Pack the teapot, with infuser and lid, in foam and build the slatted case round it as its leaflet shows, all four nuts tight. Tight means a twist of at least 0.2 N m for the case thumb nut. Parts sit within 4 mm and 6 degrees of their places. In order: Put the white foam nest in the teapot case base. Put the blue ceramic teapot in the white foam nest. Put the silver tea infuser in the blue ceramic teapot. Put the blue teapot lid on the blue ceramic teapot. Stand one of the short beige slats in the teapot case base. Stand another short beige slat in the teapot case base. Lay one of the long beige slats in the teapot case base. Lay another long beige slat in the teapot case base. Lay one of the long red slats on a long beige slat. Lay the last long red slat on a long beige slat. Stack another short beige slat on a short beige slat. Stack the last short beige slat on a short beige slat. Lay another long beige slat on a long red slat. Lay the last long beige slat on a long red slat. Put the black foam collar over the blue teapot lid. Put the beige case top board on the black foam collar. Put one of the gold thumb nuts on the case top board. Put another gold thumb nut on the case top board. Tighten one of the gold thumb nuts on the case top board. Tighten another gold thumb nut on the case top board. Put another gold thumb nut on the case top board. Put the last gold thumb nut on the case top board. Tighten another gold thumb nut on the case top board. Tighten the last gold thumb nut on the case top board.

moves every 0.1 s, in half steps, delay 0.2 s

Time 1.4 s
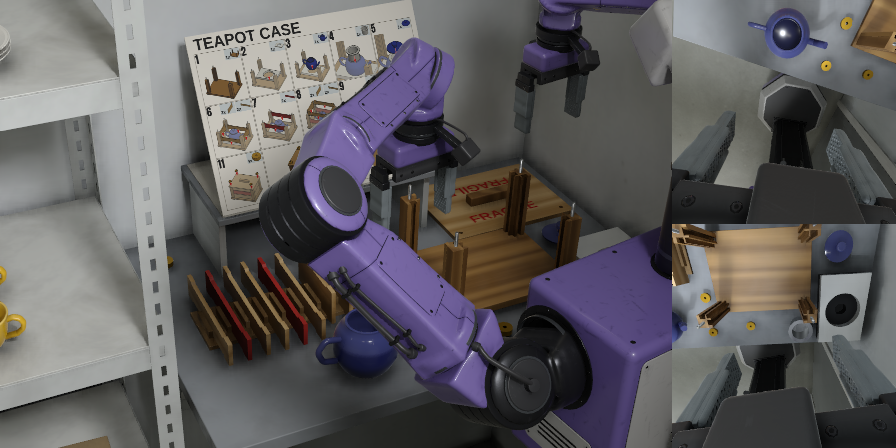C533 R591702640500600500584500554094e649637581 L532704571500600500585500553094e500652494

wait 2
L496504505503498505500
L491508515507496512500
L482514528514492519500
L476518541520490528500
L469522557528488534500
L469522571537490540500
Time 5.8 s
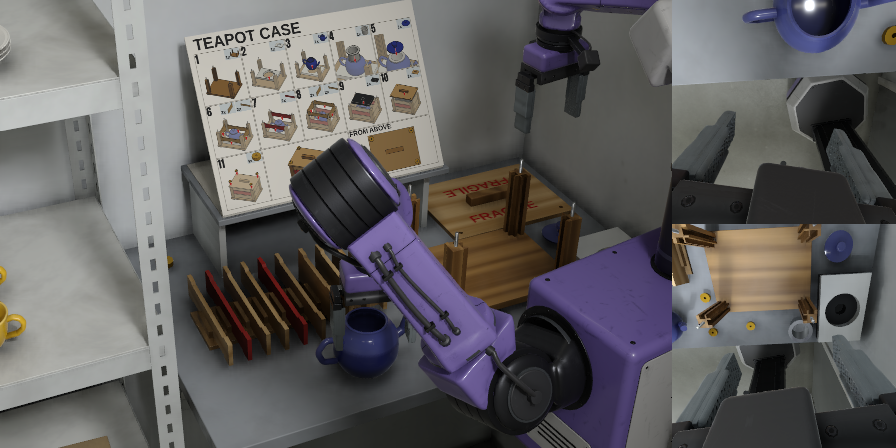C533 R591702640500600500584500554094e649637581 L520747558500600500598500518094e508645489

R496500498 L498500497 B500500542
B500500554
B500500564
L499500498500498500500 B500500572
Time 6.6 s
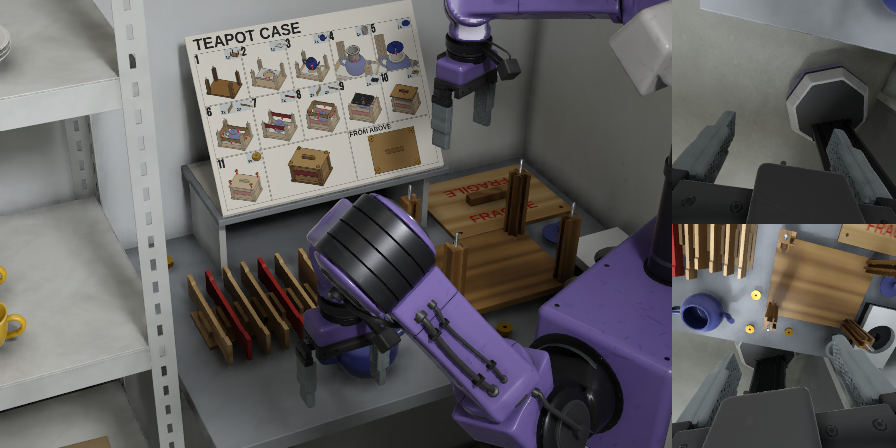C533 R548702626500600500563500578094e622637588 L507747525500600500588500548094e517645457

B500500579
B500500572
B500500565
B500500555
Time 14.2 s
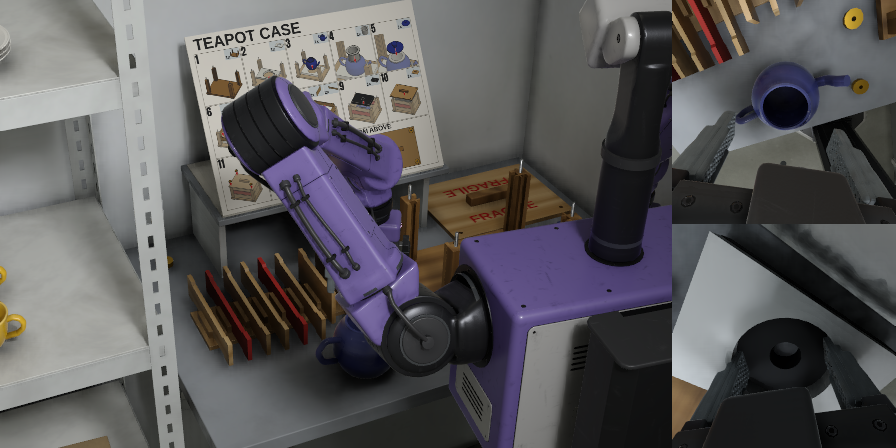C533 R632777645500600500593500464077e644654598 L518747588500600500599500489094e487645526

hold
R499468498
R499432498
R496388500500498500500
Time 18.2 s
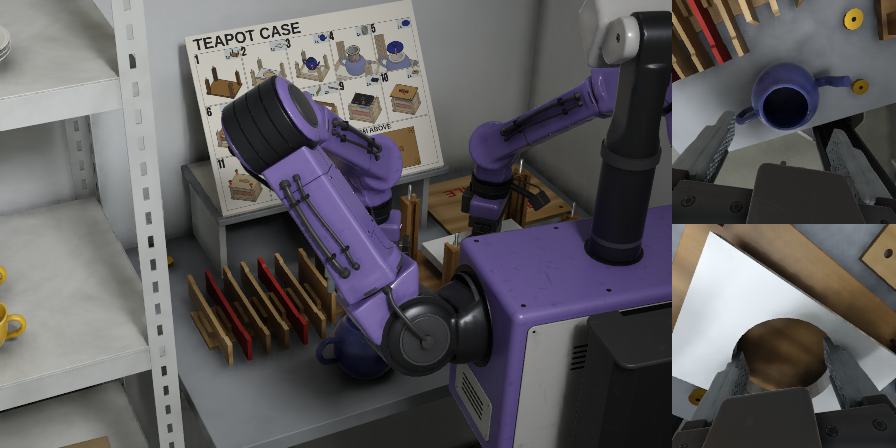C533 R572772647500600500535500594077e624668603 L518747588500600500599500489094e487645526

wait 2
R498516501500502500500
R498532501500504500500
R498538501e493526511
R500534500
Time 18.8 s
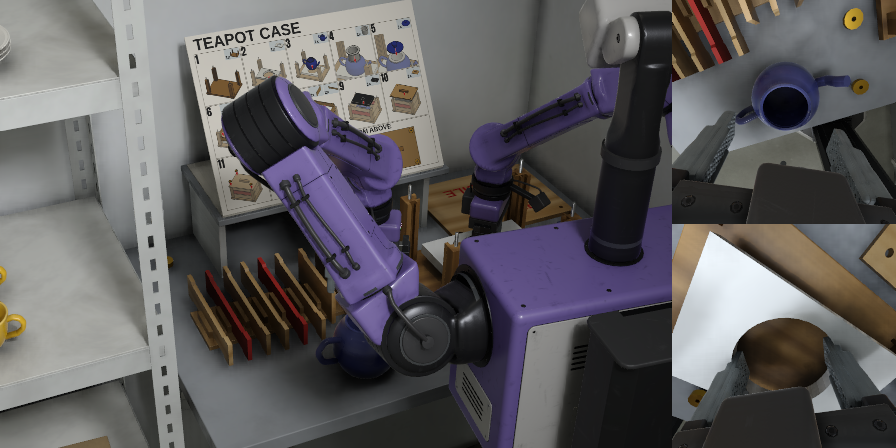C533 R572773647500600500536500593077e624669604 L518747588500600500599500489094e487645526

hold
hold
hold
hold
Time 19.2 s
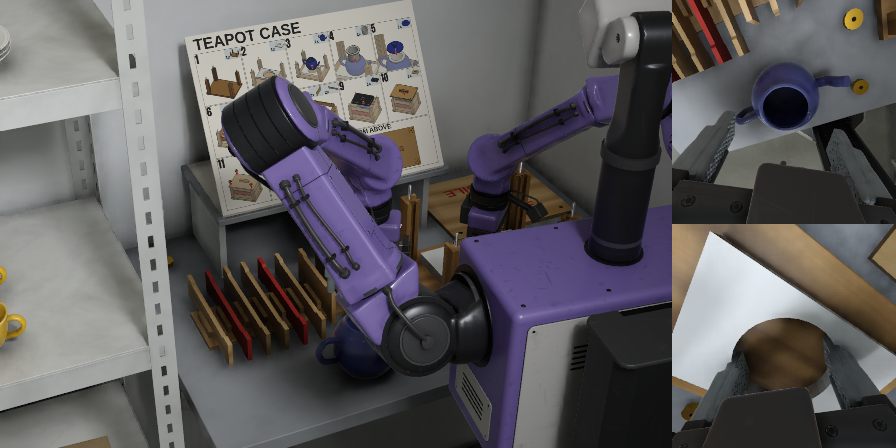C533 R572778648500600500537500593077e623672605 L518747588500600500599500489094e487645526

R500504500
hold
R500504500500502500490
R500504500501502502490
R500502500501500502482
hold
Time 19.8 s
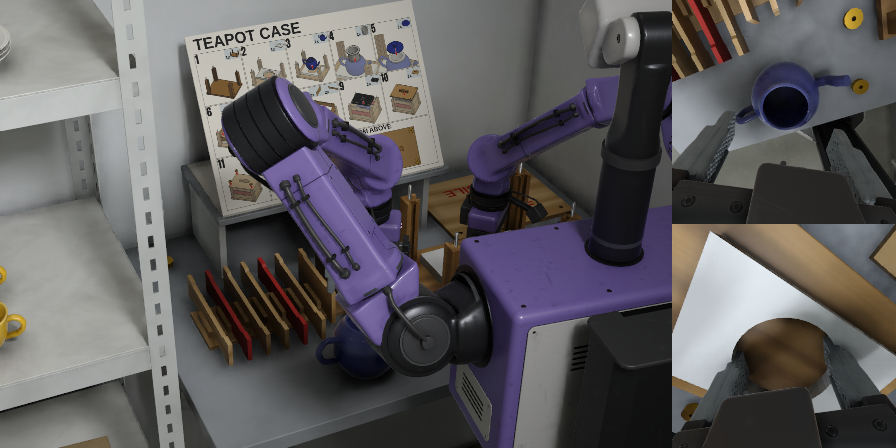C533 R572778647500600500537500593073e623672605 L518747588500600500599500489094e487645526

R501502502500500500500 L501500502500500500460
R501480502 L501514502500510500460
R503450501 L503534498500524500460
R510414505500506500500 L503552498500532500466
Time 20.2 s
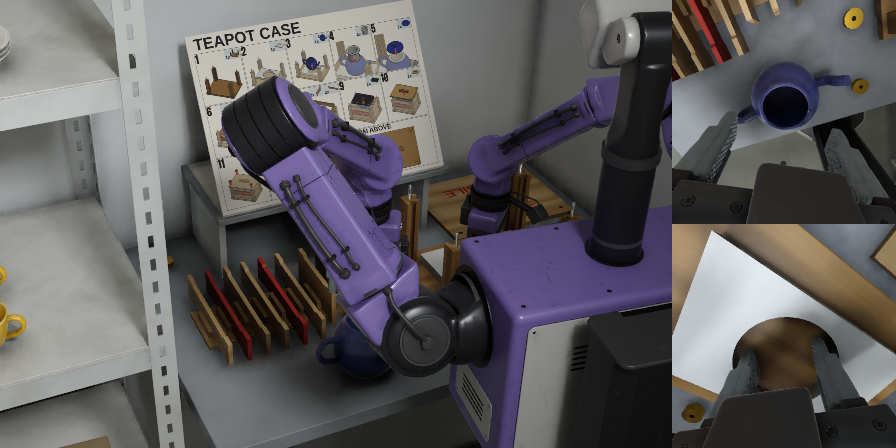C533 R572778647500600500537500593055e623671605 L518747588500600500599500489059e487645526

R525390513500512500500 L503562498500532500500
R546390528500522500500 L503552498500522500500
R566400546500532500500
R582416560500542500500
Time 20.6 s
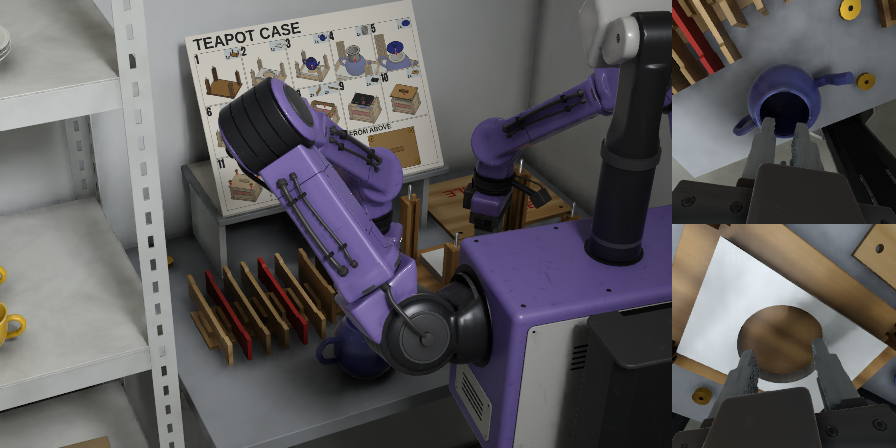C533 R574768648500600500539500592055e626666603 L518753588500600500597500476020e486647530

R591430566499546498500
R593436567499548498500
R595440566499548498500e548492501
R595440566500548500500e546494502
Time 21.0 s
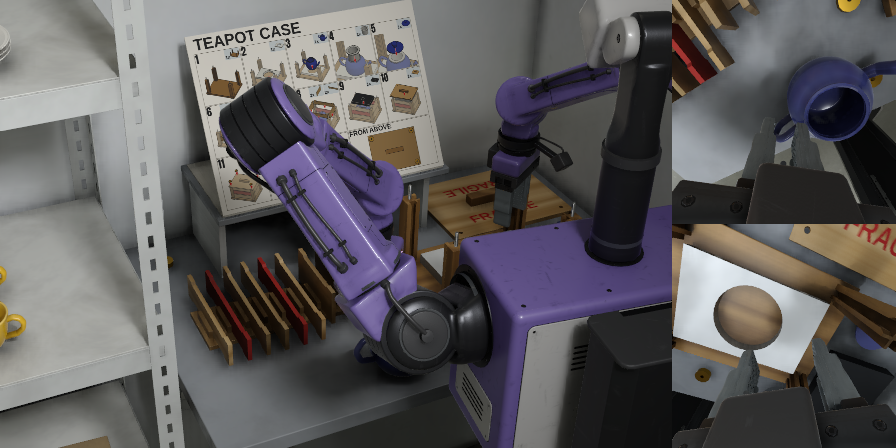C533 R585754656499600500556500583055e634659600 L519757588500600499596500471020e486648533

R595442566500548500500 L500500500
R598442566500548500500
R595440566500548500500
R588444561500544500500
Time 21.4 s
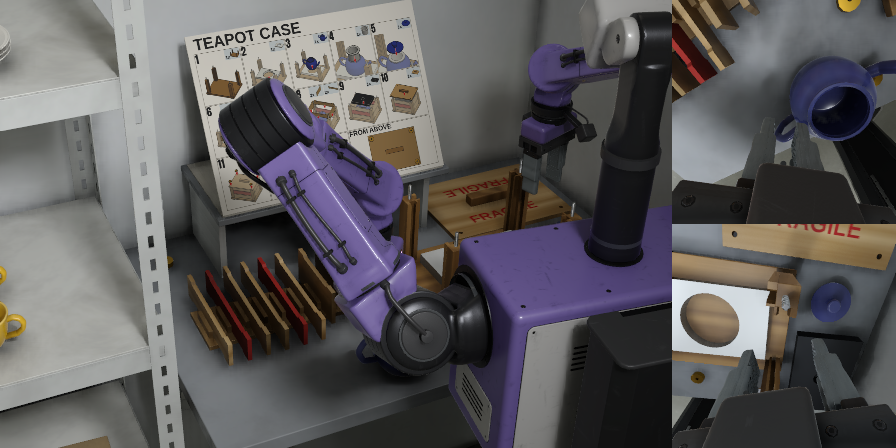C533 R601743667500600500578500563055e642658600 L519757588500600500596500471020e486648533

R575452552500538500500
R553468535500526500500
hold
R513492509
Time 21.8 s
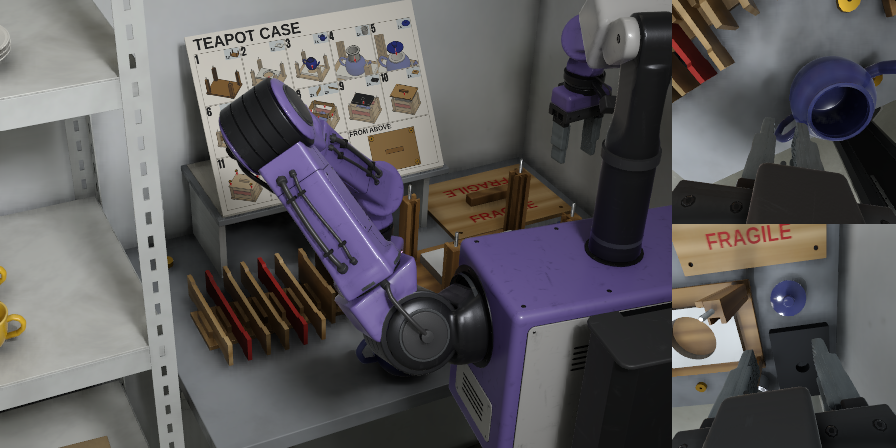C533 R614735676499600500590501544055e645659601 L519757588500600500596500471020e486648533

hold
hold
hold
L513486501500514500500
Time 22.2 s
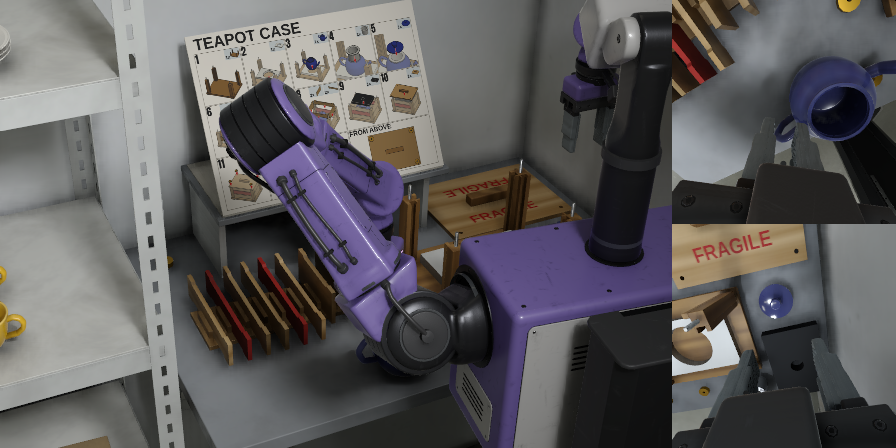C533 R617733678499600500592501540055e646659602 L519757588500600500596500471020e486648533

L528474504500528500500
L543472504502540499500e497504502
L552480503502544499500e500506514
L554494504500546500500e501510525
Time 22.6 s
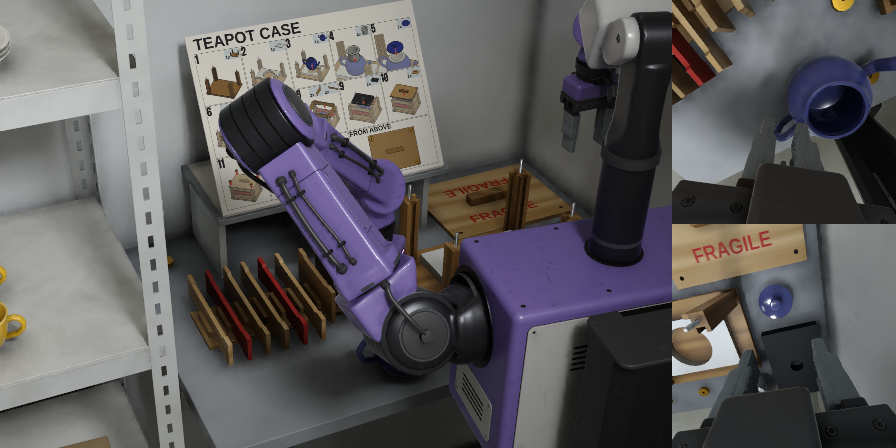C533 R617733678499600500592501540055e646659602 L521755588500600500593500464020e486648532

L554504504500548500500
L551518506500546500500
L545528505500542500500
L533526503500530500500
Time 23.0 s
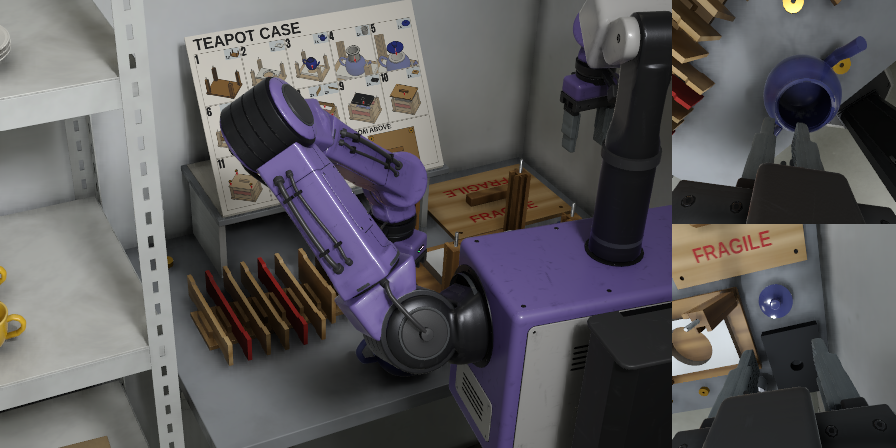C533 R617733678499600500592500540055e646659602 L529754589500600500582500442020e487650537

hold
hold
R499500498
L502500499
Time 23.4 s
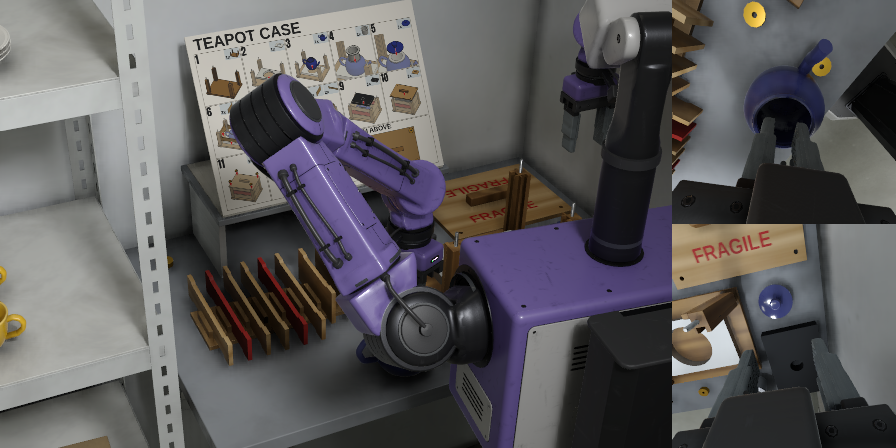C533 R617733678499600500592501540055e646659602 L534758589499600500571500430020e488651541

hold
L500504500
L497522499499504498500
L494544499499508498500
L494552499499510498500
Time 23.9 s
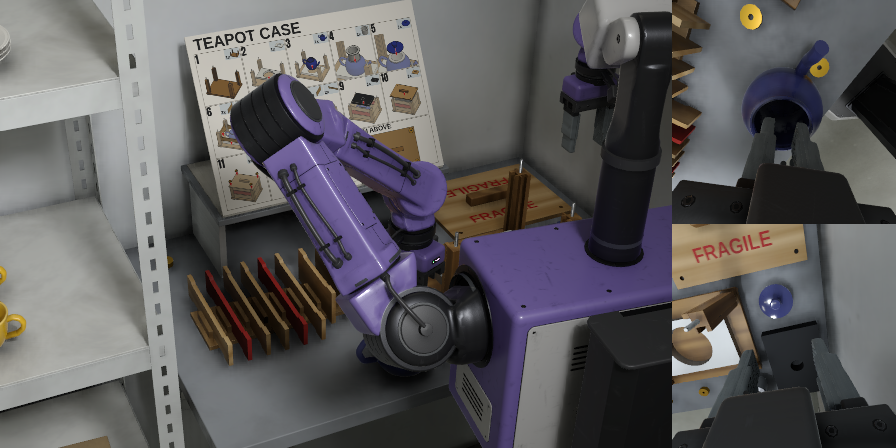C533 R617733678499600500592501540055e646659602 L534758589500600500571500430020e488651542

L496548498
L497532499
L500518500503500501525
L500508500503496501500
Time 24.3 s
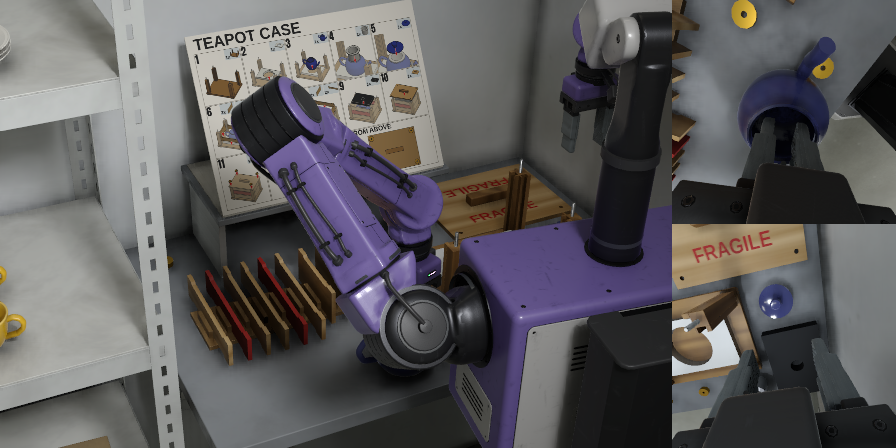C533 R617733678499600500592501540055e646659602 L534765589501600499568499427020e488654546

L500502500500494500500
Le497504502
hold
L500502500500498500500
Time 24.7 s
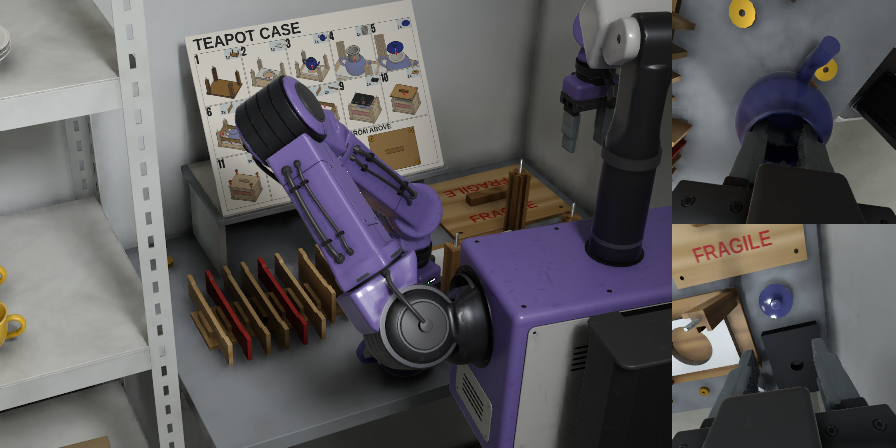C533 R617733678499600500592501540055e646659602 L534766589500600500569500428033e489654547

hold
hold
hold
hold
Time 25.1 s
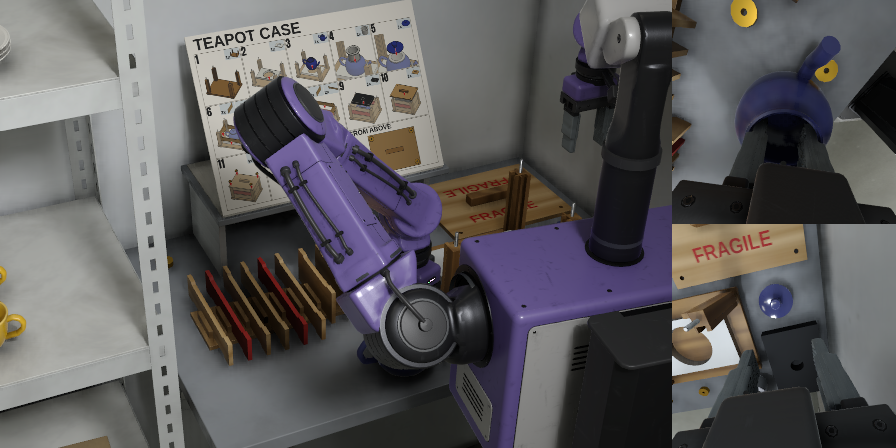C533 R617733678499600500592501540055e646659602 L534767589500600500570500428033e489655547

hold
L501470502
L503438505
L511398514e490472450
L518374522e495470447
L527362532502502499500e504470457
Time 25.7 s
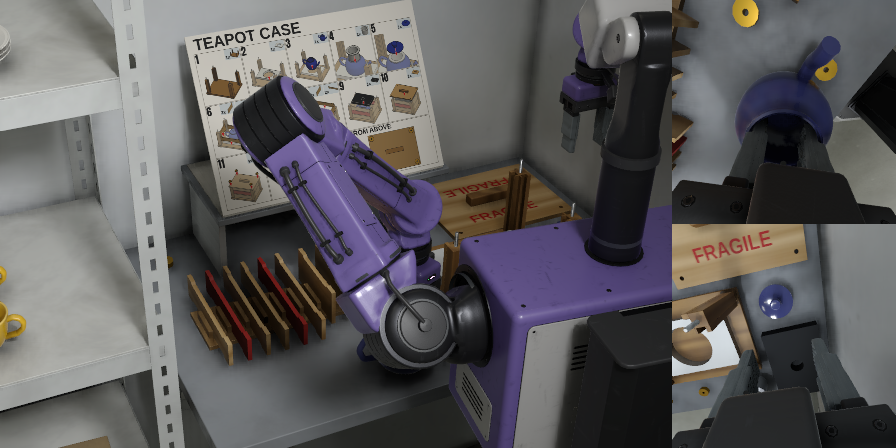C533 R617734678499600500592501540055e646659602 L534762590500600499570499428033e488652543

L533360541e516470469
L536360550500504500500e526470481
L538362554e535474492
L540368560500504500500e543476504
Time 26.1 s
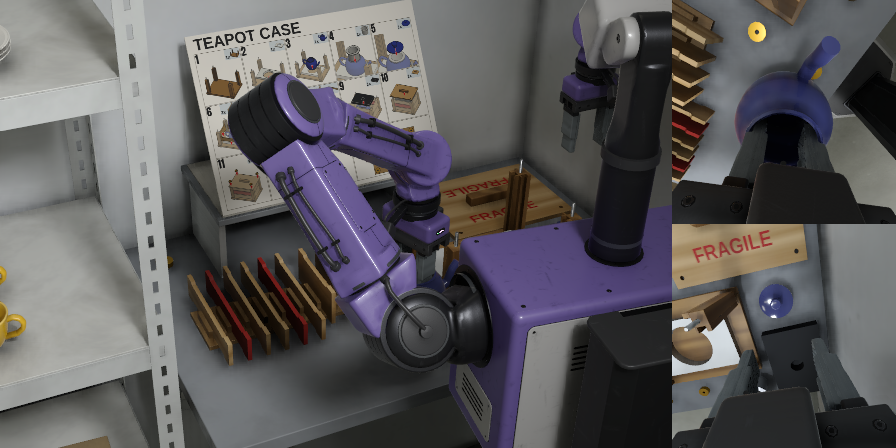C533 R617733678499600500592501540055e646659602 L537742594500600500569499428033e489648537

L545376568e549480519
L555398581502504499500e561488542
L565426594502504499500e572500563
L574456607502506499500e584514582
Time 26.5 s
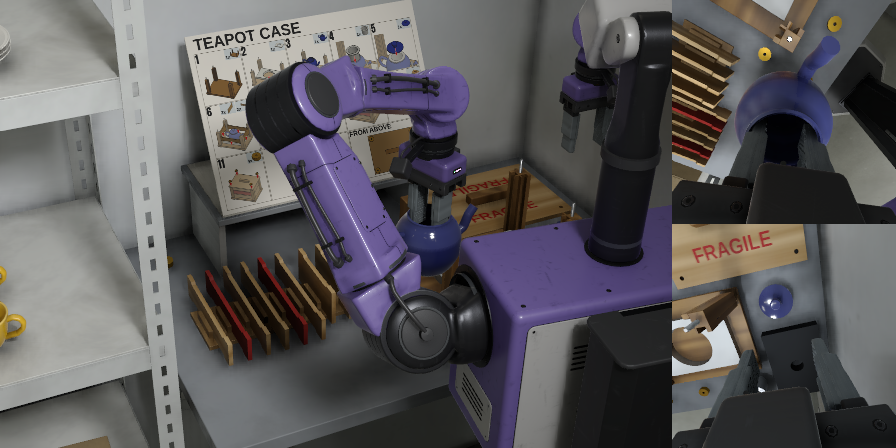C533 R617733678499600500592500540055e646659602 L543722604500600499568499427034e497644540

L579480616502506499500e589528593
L580504617503506501500e591544596
L576528610503506501500
L566558598
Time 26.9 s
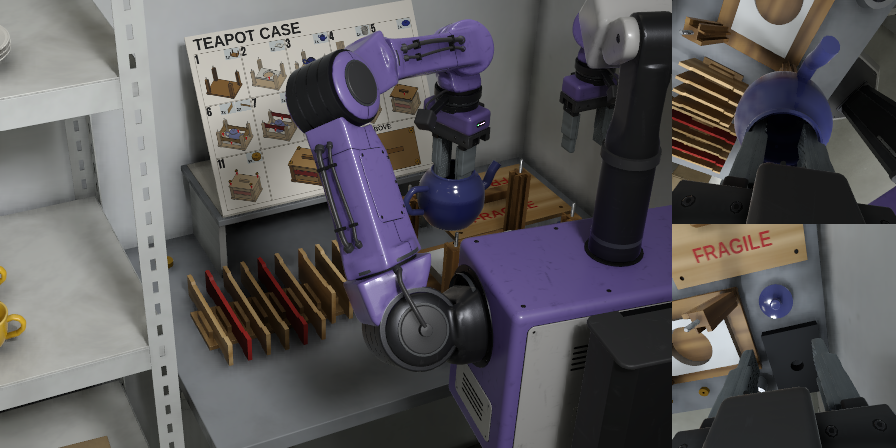C533 R617733678499600500592500540055e646659602 L554715620500600499566499425033e510648553

L557584584502504499500
L547608572
L541622562502502499500
L534630554503502501500
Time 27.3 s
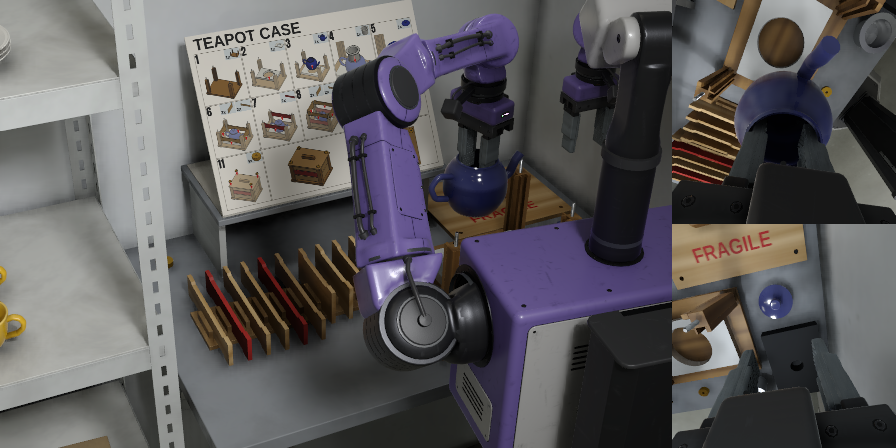C533 R617733678499600500592501540055e646659602 L565724636500600499564499423033e522659566

L530628547
L523614537503502501500
L517592527
L510560515
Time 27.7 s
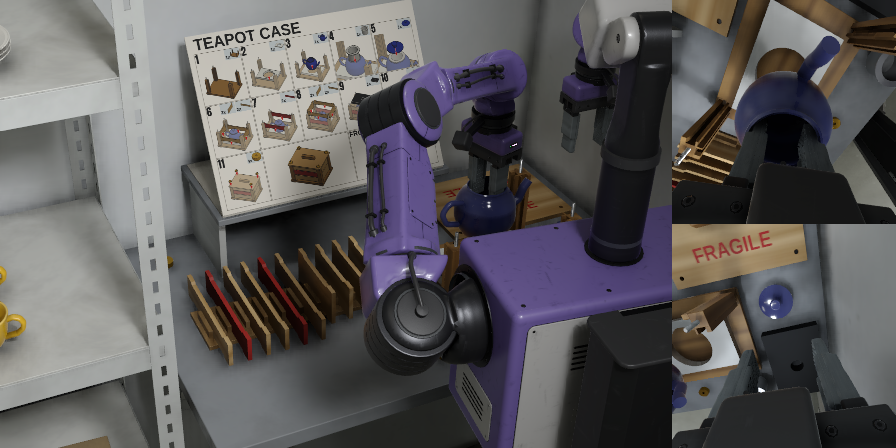C533 R617733678499600500592501540055e646659602 L570743644500600499563500423033e529671574

hold
L498510501
L497500499500500500500
hold
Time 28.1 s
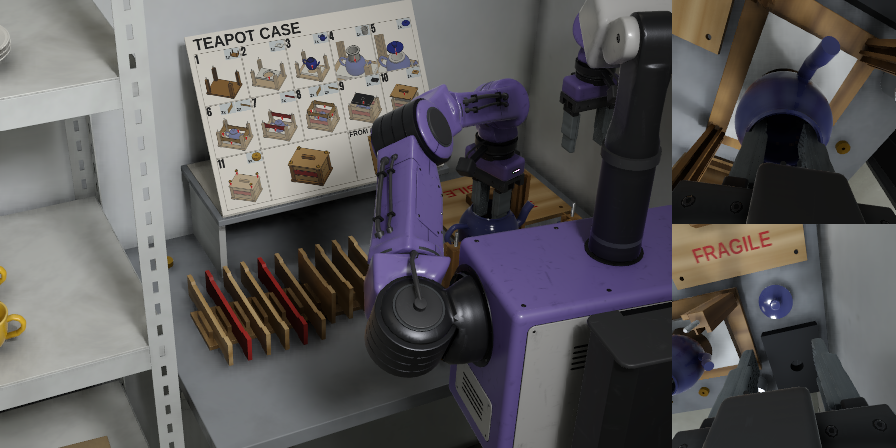C533 R617733678499600500592501540055e646659602 L572753647500600500563500422033e532676576

hold
hold
L501518497500504500500e492510503
L503536493500508500500
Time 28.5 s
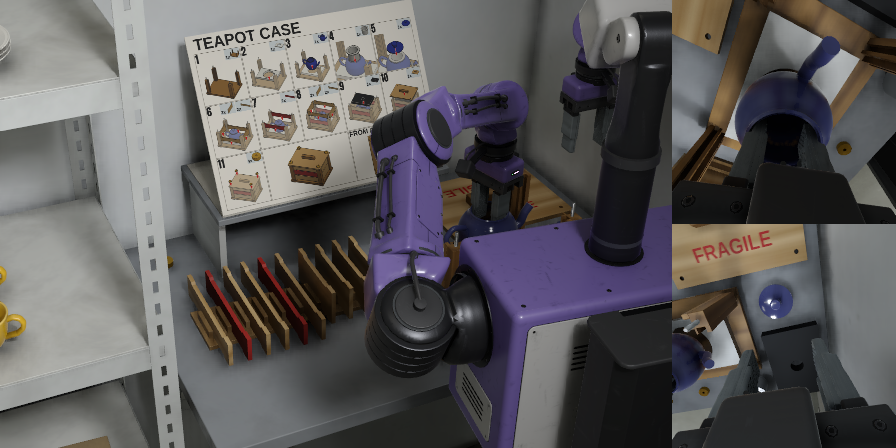C533 R617733678499600500592501540055e646659602 L572754647500600500563500422033e531677577

L503546493
L501540494
L501524497
hold
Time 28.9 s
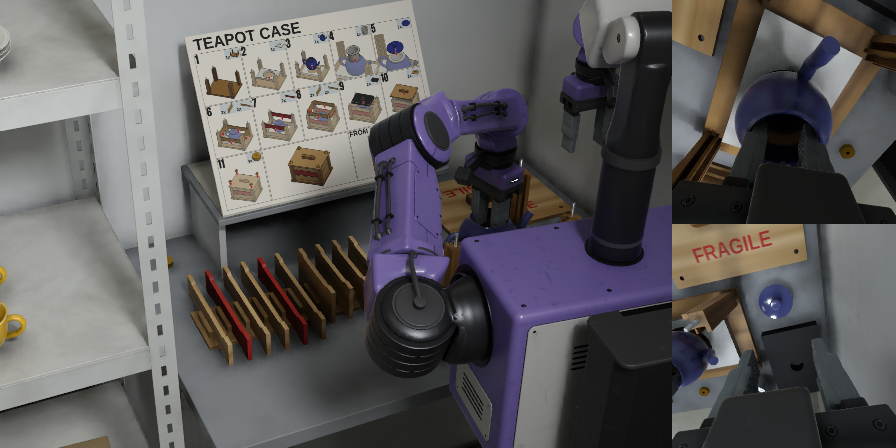C533 R617733678499600500592501540055e646659602 L572759647500600500560500420033e531679578

L501500497
L501500497
hold
hold
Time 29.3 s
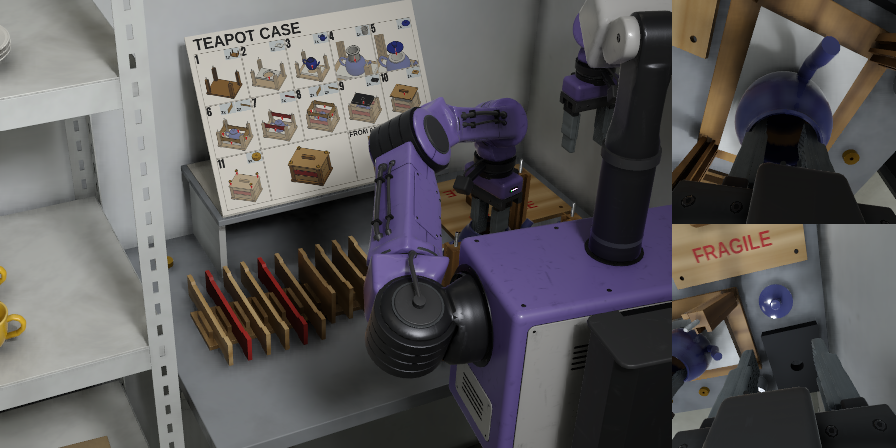C533 R617733678499600500592501540055e646659602 L572761646500600500560500420033e531680578

hold
L501500497500500500490
hold
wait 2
R499500498500502500460 L498498501
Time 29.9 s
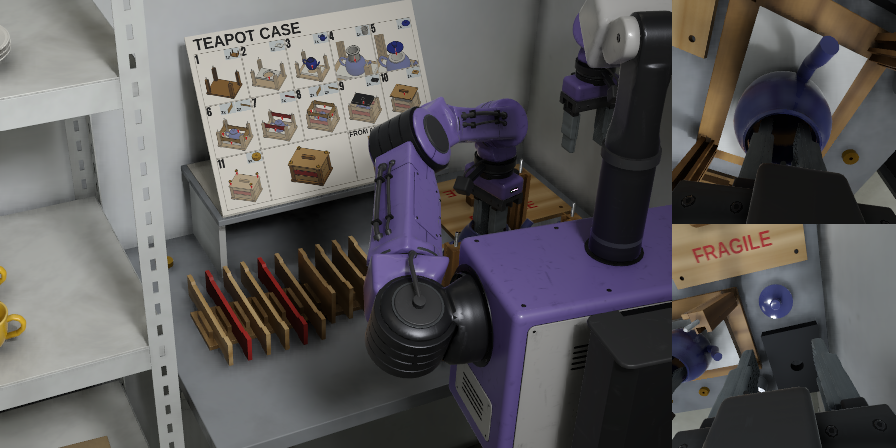C533 R617733678499600500592501540055e646659602 L572761646500600500560500420023e531680578

R499498475500500500460 L499474503
R497496446500500500460 L501442502
R493494410500498500487 L490408492
R490492386 L472390478
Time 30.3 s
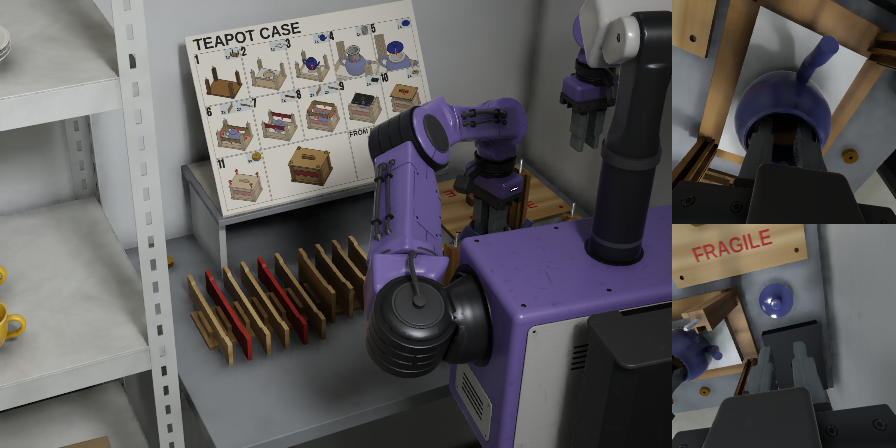C533 R617734675499600500592501540012e646656600 L572758647500600500560500420023e531679577

R485492370e529430423 L443400458e435418460
R483492364499498498500e529434418 L415426440e412418449
R482500362 L393452427e395424441
R481508361 L385468421e391432431
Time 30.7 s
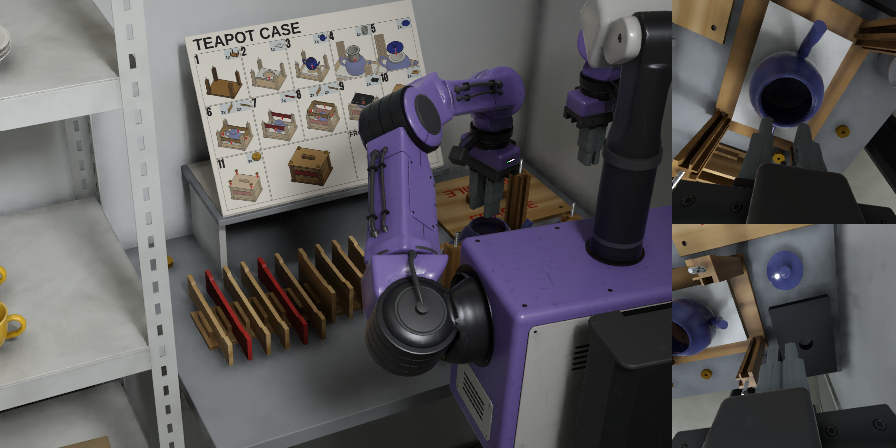C533 R615732657499600501592500540005e651645588 L566743642500600501560500420023e523667572

R484534369 L380474417e392442426
R488564383498498501500 L380478417e395452422
R492594404 L378478418e399462417
R493616424 L380480422e404470414
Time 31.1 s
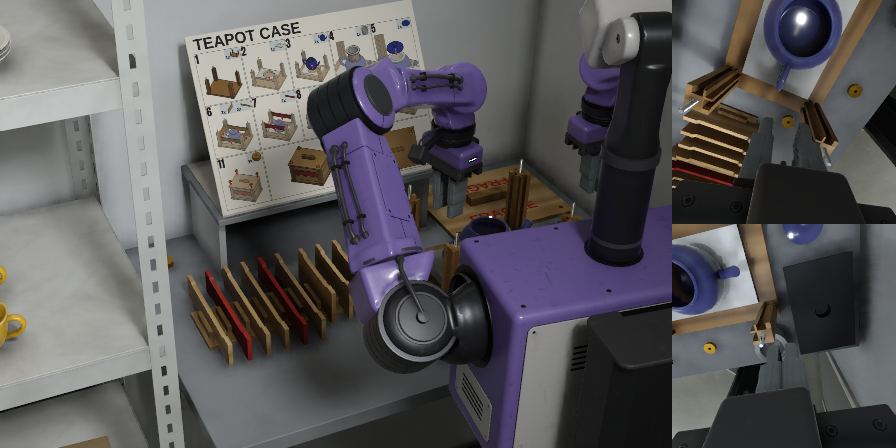C533 R612736637500600501591500541005e653639578 L548738630500600501560500420023e506657561

R493626440 L381482423e409480411
R494630449 L383482422e412488409
R496614460500498500500 L394484429
R496594472 L412486442
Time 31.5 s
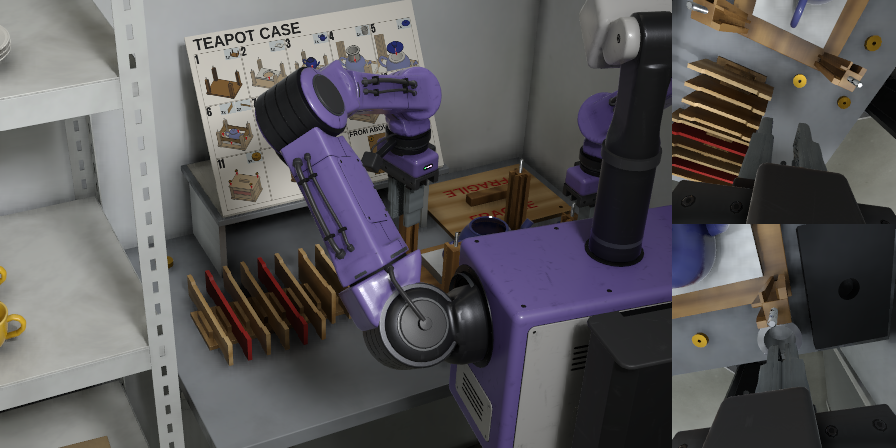C533 R611755626500600500591500541005e648640581 L530735618501600501560500420023e492653547

R498562482 L441492462
L468496480
R501514497
hold
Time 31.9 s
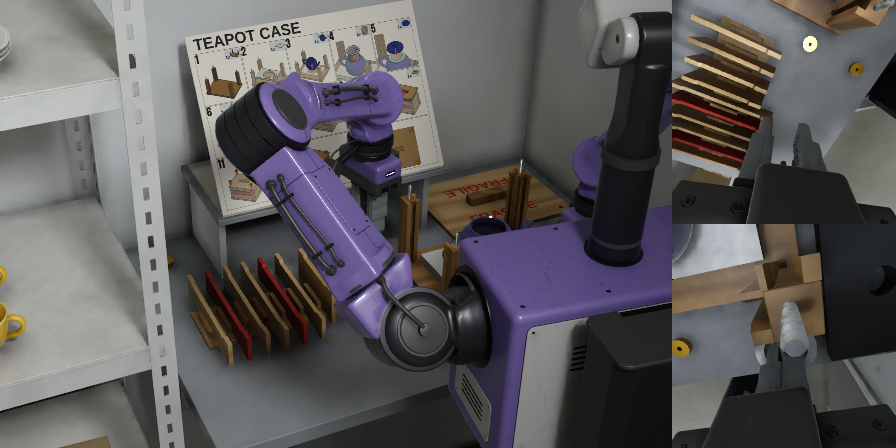C533 R611767622500600500591500542005e642644586 L518733610501600500560500420023e484653538

L499500498
hold
hold
hold
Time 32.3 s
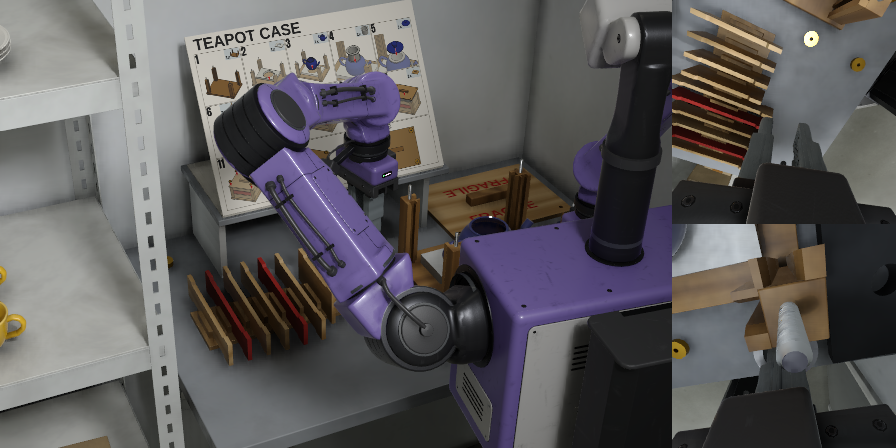C533 R611767622500600500591500542005e642644586 L518733610500600500560500420023e484653538

R503508498499504498500
R506516494499506498500
R506526494
R504530495500504500500
R502534499
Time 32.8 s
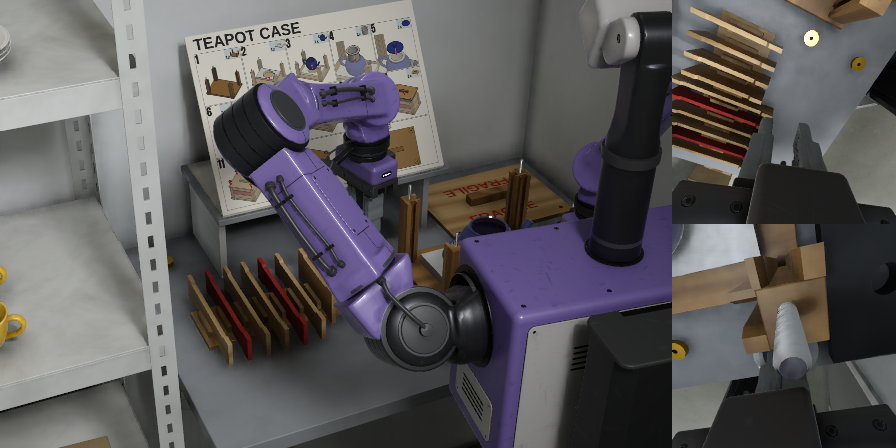C533 R611768622500600500591500541005e641644587 L518733610500600500560500420023e484653538

R502534499
R502526499
R502516499500500500526
R502508499500498500500
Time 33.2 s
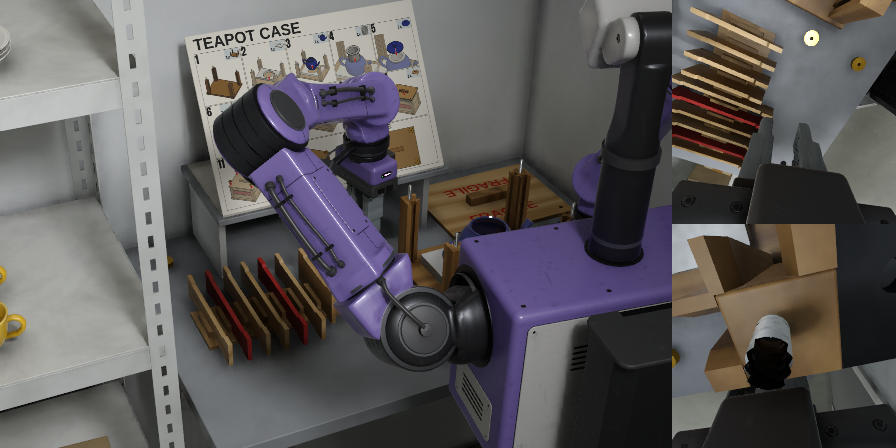C533 R611774622500600500592500539005e638647590 L518733610500600500560500420023e484653538

R502502499500496500500
R502502499500494500500
hold
hold
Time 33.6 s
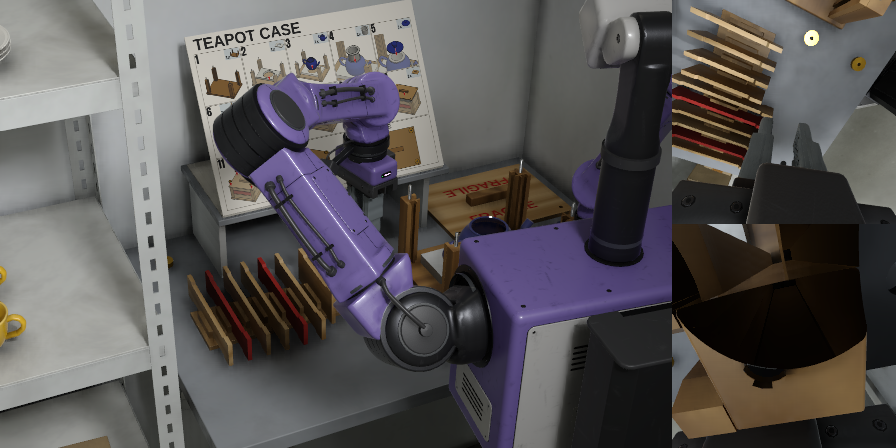C533 R612775622500600500592500540023e638648590 L518733610500600500560500420023e484653538

hold
hold
hold
R498468501
R495432503
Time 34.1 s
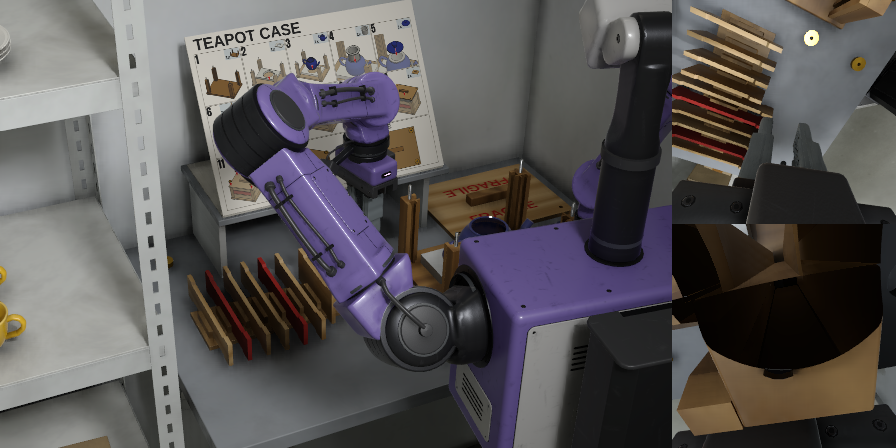C533 R612775621500600500591500542023e638648590 L518733610500600500560500420023e484653538

R491390508
R486368508500498500500
R481358512
R475356516500496500500
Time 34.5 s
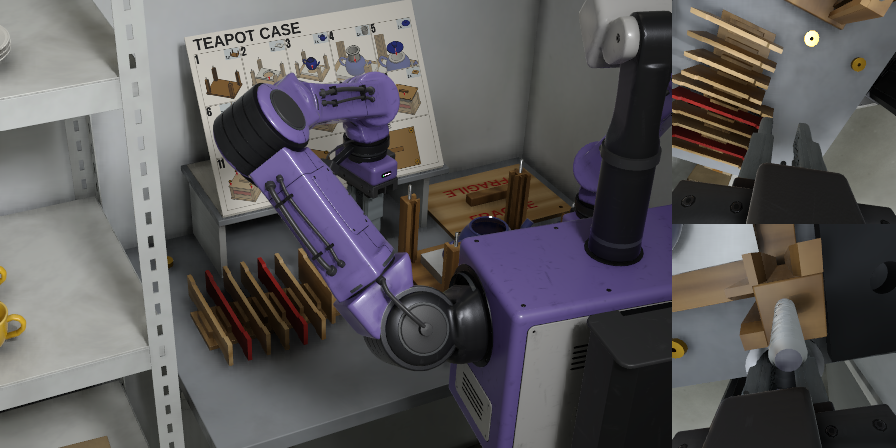C533 R611762622500600500591500542023e644642583 L518733610500600500560500420023e484653538

R464358522500496500500e535474450
R453366530500494500500
R430396543500490500500
R411432561498488501500
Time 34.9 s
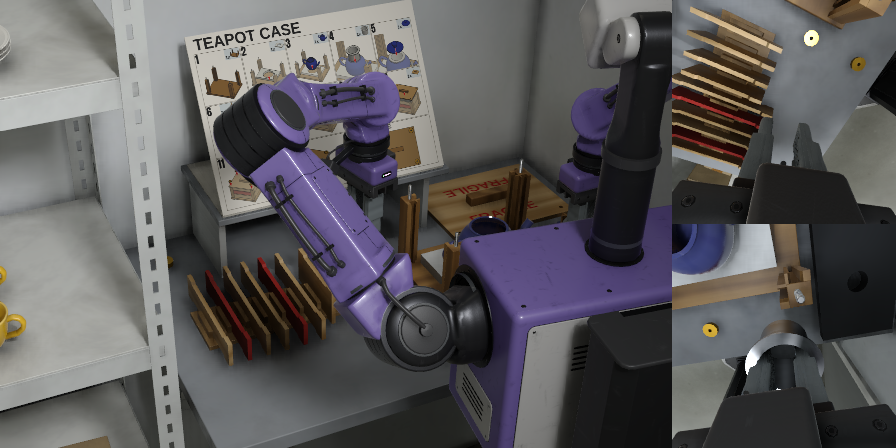C533 R606741625500600500590500544023e650636574 L518733610500600500560500420023e484653538

R392478572498486501500
R383514580498486501500
R381542577500484500500
R386558571500486500500
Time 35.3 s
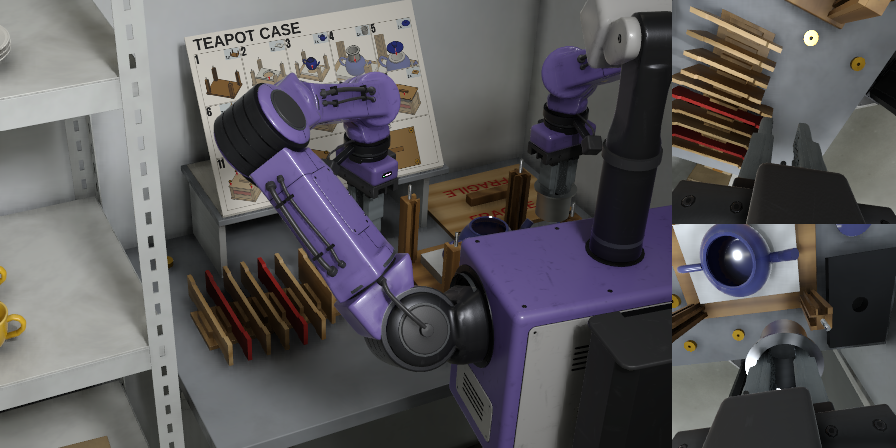C533 R591733635500600500587500550023e641640581 L518733610500600500560500420023e484652538

R406566557501488502500
R429564542501492502500
R457548525
R479528511
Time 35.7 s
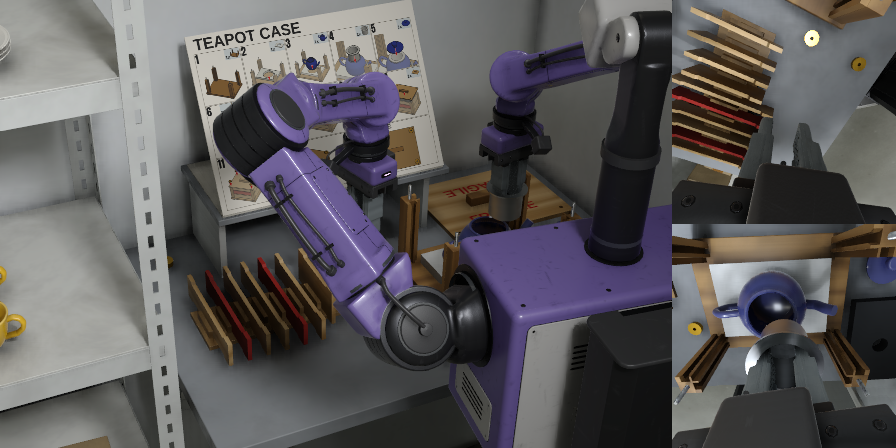C533 R576742645500600499583500555023e628651592 L518733610500600500560500420023e484652538

R492512503503498501500
hold
hold
hold
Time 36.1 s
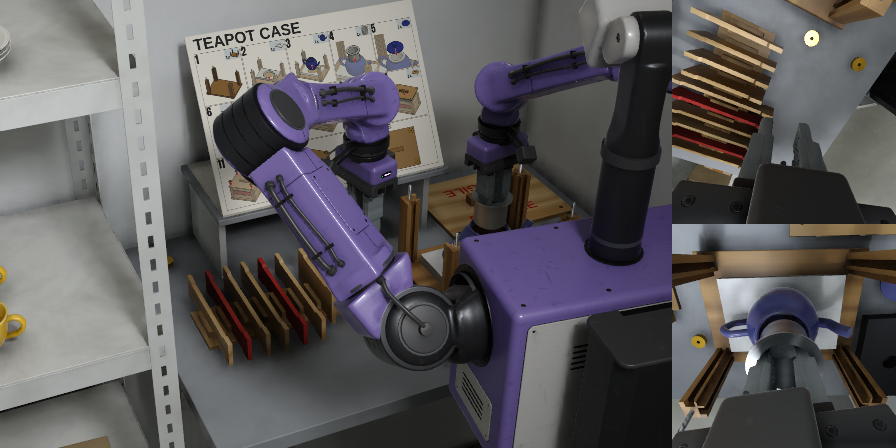C533 R573746647500600499583500556023e625654593 L518733610500600500560500420023e484652538

R498524501
R496548500
R494572501
R494578501
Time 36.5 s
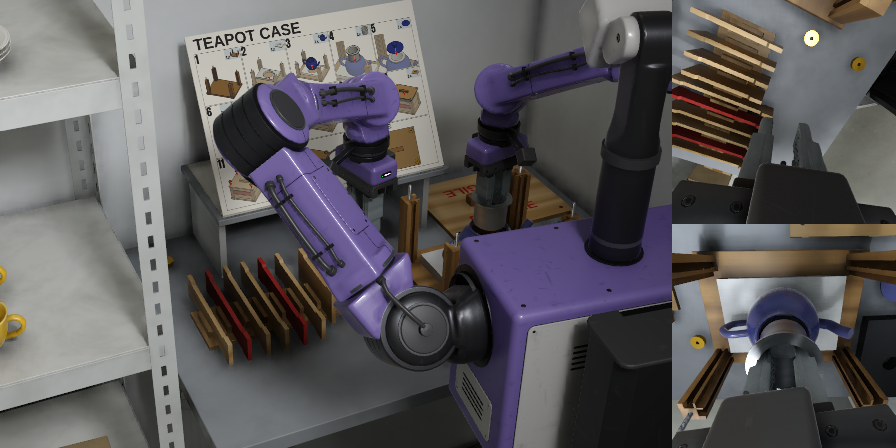C533 R573748647500600500582500557023e625655594 L518733610500600500560500420023e484653538

R497568502
R498550501
R498528501
hold
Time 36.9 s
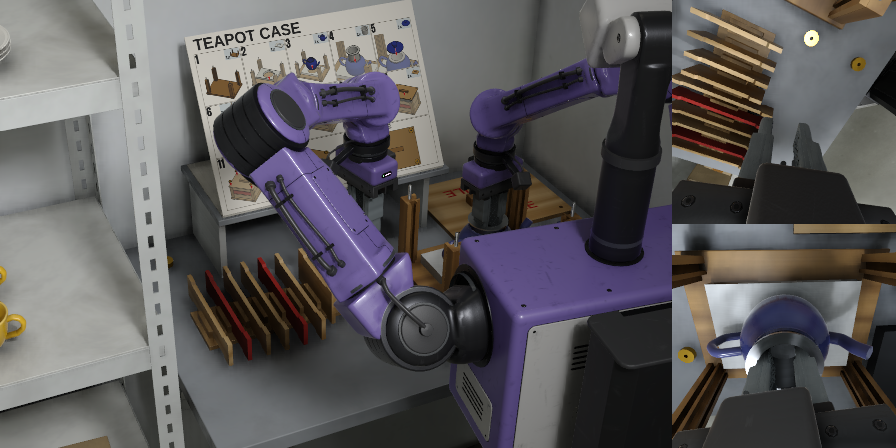C533 R572759647500600500582500557023e622659597 L518733610500600500560500420023e484653538

hold
hold
hold
R500506500501500502490
R500506500501500502490
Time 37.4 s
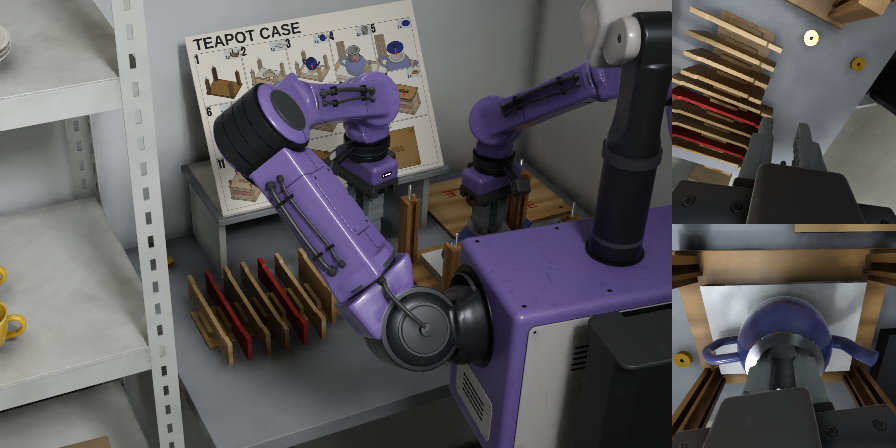C533 R572760647501600500582500557023e621660597 L518733610500600500560500420023e484652538

R500504500
R500498500
R500482500
R497454499
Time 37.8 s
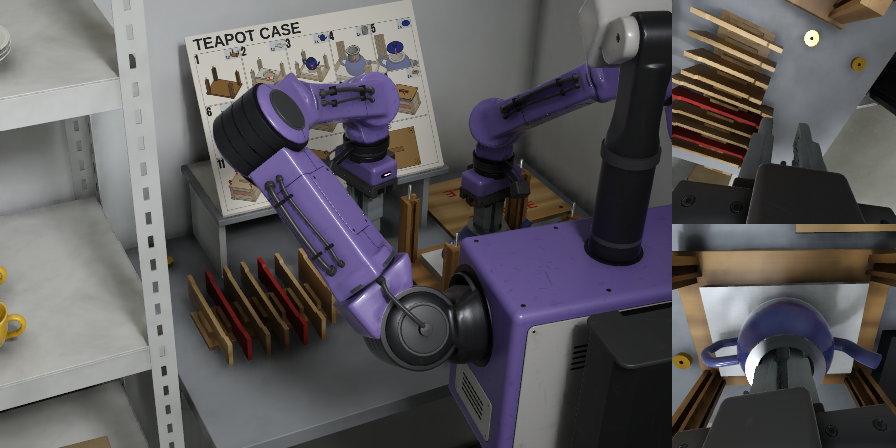C533 R572761647500600500582500557013e621660597 L518733610500600500560500420023e484653538

R504420507500502500503
R518396517500506500500
R542392533500514500529e545466489
R568408552498522501500
